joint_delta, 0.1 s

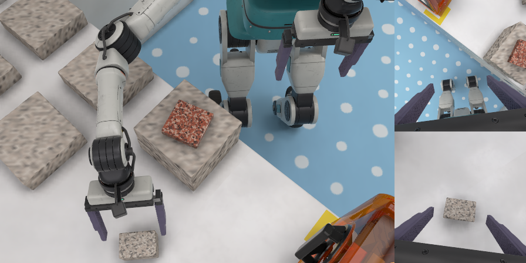R joints 66 49 -49 62 -115 78 3, 650 -457 105, 40 2 -92, 3 -100 0, 128. L joints 115 5 -81 86 -65 102 -94, 371 -42 310, 0 0 -100, 0 -100 0, 128. Torso joints 288. Camera 807 -295 990, -41 0 -91, 5 100 -2

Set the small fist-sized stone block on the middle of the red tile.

R497501499502499495499500
